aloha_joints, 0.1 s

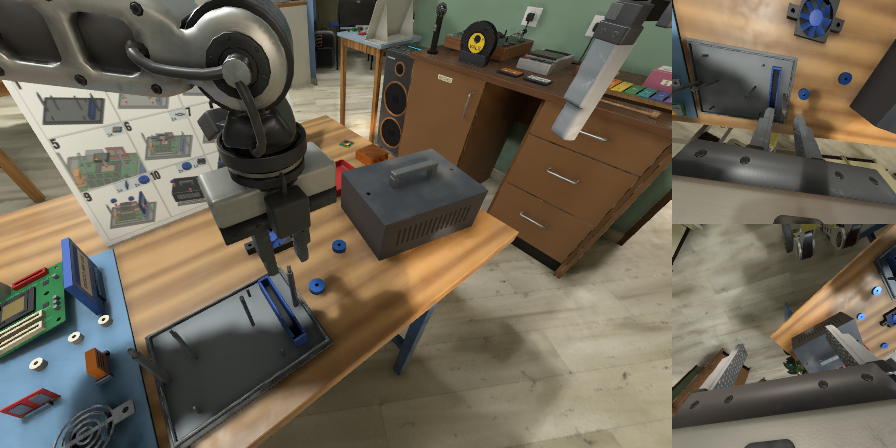R joints -12 126 37 110 -50 96 -142, 340 -295 259, 0 0 -100, 0 100 0, 110. L joints 115 22 -100 114 -69 80 115, 335 29 113, 0 0 -100, 44 -90 0, 28. Torso joints 380. Base. Head -6 45. Camera 121 -8 371, 71 -7 -70, -10 -100 0
[1.999, 0.381, -1.751, 1.996, -1.212, 1.398, 2.002, 0.25, -0.213, 2.194, 0.652, 1.912, -0.868, 1.675, -2.485, 1.00, 0.380, 0.000, 0.000, 0.000, -0.098, 0.778]

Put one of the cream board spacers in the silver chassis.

[2.016, 0.379, -1.764, 1.995, -1.197, 1.388, 1.995, 0.25, -0.212, 2.196, 0.653, 1.910, -0.867, 1.677, -2.486, 1.00, 0.379, 0.000, 0.000, 0.000, -0.098, 0.778]
